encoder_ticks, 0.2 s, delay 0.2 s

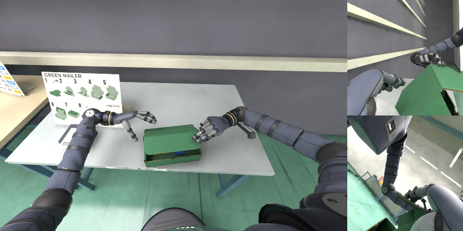R joints 38 58 -59 88 -24 82 65, 398 -180 144, -13 78 -62, -32 56 77, 96, tips 15 -12 123, 23 106 124, 7 107 125, -10 40 66, -22 39 59. L joints 31 20 -20 80 105 -85 -40, 484 53 152, -43 -64 -64, -35 77 -53, 96, tips 15 12 123, 21 -102 125, 4 -106 125, -12 -107 122, -28 -104 102. Torso joints 696. Base. Head -10 48. Camera 128 -14 626, 66 -12 -74, -17 -98 0
2485,2712,1382,3050,1771,2975,2785,96,15,-12,123,23,106,124,7,107,125,-10,40,66,-22,39,59,2400,2274,1819,2958,3242,1078,1588,96,15,12,123,21,-102,125,4,-106,125,-12,-107,122,-28,-104,102,696,0,0,2048,1935,2595

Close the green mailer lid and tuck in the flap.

2485,2712,1382,3050,1771,2975,2785,96,15,-12,123,23,107,124,6,106,126,-10,40,66,-22,39,59,2504,2263,1739,2970,3123,1076,1592,96,15,12,123,21,-106,124,4,-106,125,-12,-107,122,-28,-104,103,696,0,0,2048,1935,2595
